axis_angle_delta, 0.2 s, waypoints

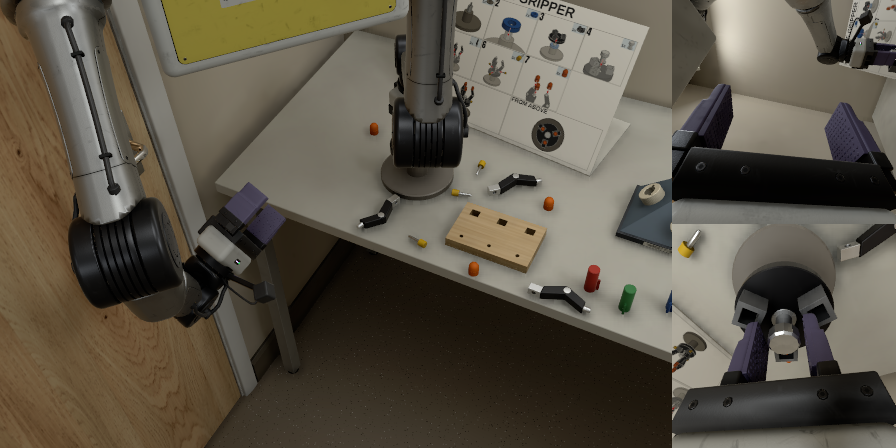R 224 -278 127, 0 0 -100, -33 94 0, 37. L -28 69 290, 38 -84 37, 37 -23 -90, 94. Base. Camera -833 138 1100, 66 -15 -73, -30 -95 -9

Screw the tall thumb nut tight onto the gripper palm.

right position: 0.0 0.0 0.0; rotation: 0.00 -0.01 1.00 3.3; gripper: 4.3
left position: 0.0 0.0 0.0
base: 0.0 0.0 0.0
